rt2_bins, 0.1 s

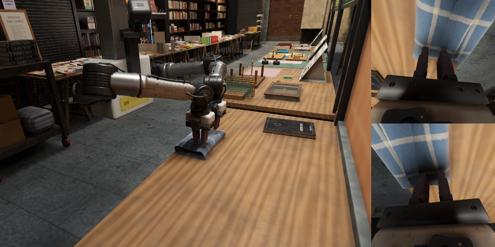R 564 -159 65, 0 0 -100, 100 7 0, 20. L 553 -29 66, 0 0 -100, -100 -6 0, 20. Camera 949 -854 472, -50 77 -40, 85 53 -3

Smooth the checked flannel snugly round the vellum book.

0 128 128 127 129 129 128 208 129 128 127 127 129 128 222
